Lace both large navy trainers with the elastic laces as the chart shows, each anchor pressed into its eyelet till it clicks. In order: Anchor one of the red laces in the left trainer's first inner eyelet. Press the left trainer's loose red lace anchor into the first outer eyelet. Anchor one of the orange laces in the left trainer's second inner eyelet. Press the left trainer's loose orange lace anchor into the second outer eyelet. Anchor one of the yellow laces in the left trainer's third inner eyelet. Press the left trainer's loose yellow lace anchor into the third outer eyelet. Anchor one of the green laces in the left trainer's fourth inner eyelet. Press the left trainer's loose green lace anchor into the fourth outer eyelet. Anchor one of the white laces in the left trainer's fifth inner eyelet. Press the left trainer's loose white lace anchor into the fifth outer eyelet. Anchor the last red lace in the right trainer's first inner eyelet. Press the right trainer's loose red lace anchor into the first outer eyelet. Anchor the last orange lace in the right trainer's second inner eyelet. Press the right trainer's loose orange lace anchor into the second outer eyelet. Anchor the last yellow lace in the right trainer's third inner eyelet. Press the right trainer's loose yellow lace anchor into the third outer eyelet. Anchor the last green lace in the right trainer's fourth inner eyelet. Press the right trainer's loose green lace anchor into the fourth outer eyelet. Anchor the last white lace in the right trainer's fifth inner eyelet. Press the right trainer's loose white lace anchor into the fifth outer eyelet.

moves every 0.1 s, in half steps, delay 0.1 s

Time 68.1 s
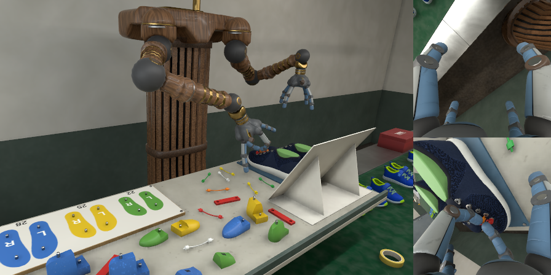C518 R567617577555581521437524574005t500488663i630500669m500513663r370500670e453528498 L639585703500600500421500438196t500610679i610500679m500390679r390500679e580556778

R496500498
R496504498
R497504499
R497504499
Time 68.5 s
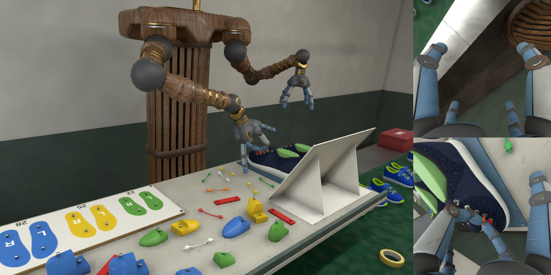C518 R567618577555581522437524574005t500488662i631500669m500513663r368500669e452528498 L639585703500600500421500438196t500610679i610500679m500390679r390500679e580556778

hold
R497502499
hold
R496500498
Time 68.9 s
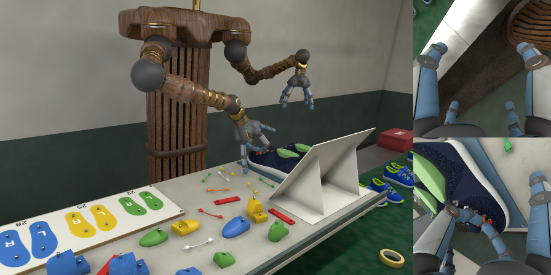C518 R567618577555581522437524574005t500488662i631500669m499513663r368500669e452529498 L639585703500600500421500438196t500610679i610500679m500390679r390500679e580556778

R495500496
R494500494
R495502496
R493502497t500502499m502497498
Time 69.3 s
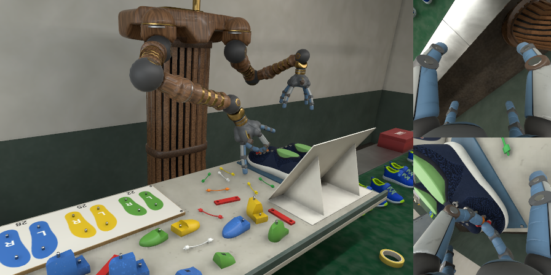C518 R566619576555581522437524574005t500488662i631500669m499513663r368500669e451528498 L639585703500600500421500438196t500610679i610500679m500390679r390500679e580556778

hold
R497500499
hold
Ri500500499r499500499
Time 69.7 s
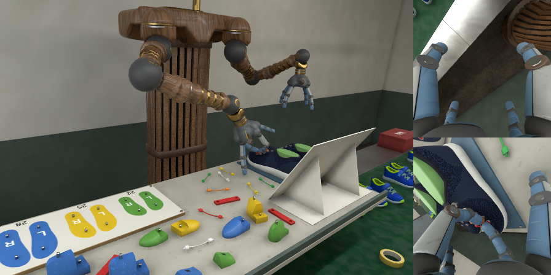C518 R566619576555581522437524574005t500488662i631500669m500513663r368500669e450528498 L639585703500600500421500438196t500610679i610500679m500390679r390500679e580556778

hold
Rt500504498i502500499m500495497
Rt500507495i501500500m500489493r502500501
Rt500511491i496500503m500482487r504500503
